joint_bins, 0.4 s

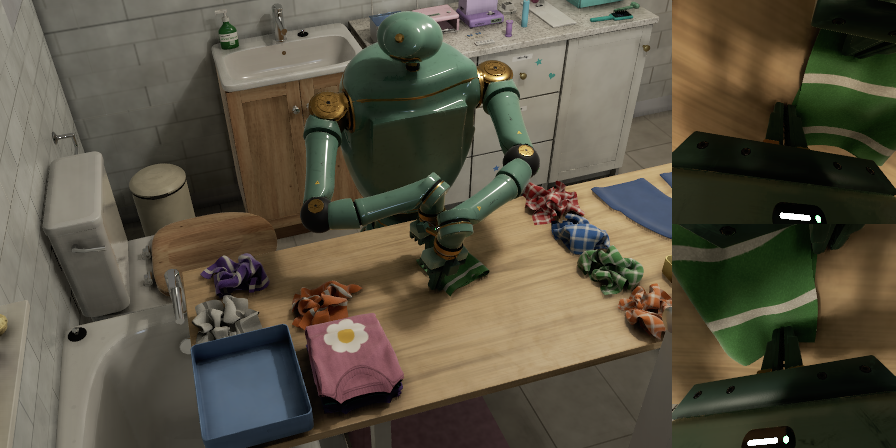R joints 77 24 -80 114 108 -121 112, 420 -58 16, 4 1 -100, 27 -96 0, 4. L joints 88 -4 -85 59 117 -98 -75, 523 -92 16, -14 -18 -97, -24 96 -14, 4. Torso joints 236. Base. Camera 1736 -585 1243, -77 16 -62, 26 96 -7

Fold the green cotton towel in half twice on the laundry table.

130 130 125 136 129 128 135 16 128 128 128 128 128 128 128 16 128 128 128 128
